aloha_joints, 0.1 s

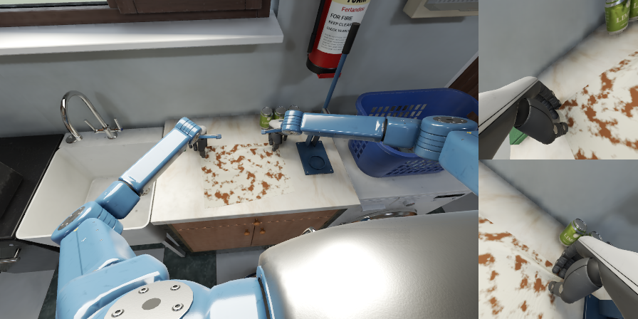R joints 61 25 -91 83 34 -61 74, 781 -52 937, -10 1 -99, 99 1 -10, 21, tips 22 45 177, 30 88 178, 6 87 178, -18 86 173, -39 89 155. L joints 35 41 -51 86 33 -59 39, 777 306 930, -11 0 -99, -99 1 11, 21, tips 22 -44 177, 30 -87 178, 5 -86 178, -18 -87 172, -39 -89 155. Torso joints 651. Camera 122 185 1791, 56 -5 -82, -9 -100 0
[0.607, 0.710, -0.887, 1.507, 0.568, -1.034, 0.676, 0.15, 0.022, -0.044, 0.177, 0.030, -0.087, 0.178, 0.005, -0.086, 0.178, -0.018, -0.087, 0.172, -0.039, -0.089, 0.155, 1.059, 0.444, -1.592, 1.447, 0.585, -1.059, 1.287, 0.15, 0.022, 0.045, 0.177, 0.030, 0.088, 0.178, 0.006, 0.087, 0.178, -0.018, 0.086, 0.173, -0.039, 0.089, 0.155, 0.651]

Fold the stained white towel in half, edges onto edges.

[0.611, 0.707, -0.887, 1.502, 0.571, -1.035, 0.673, 0.15, 0.022, -0.044, 0.177, 0.030, -0.088, 0.178, 0.006, -0.088, 0.178, -0.018, -0.089, 0.172, -0.040, -0.092, 0.155, 1.061, 0.441, -1.591, 1.440, 0.588, -1.057, 1.283, 0.17, 0.021, 0.043, 0.177, 0.030, 0.090, 0.178, 0.006, 0.090, 0.178, -0.018, 0.091, 0.173, -0.039, 0.094, 0.155, 0.651]
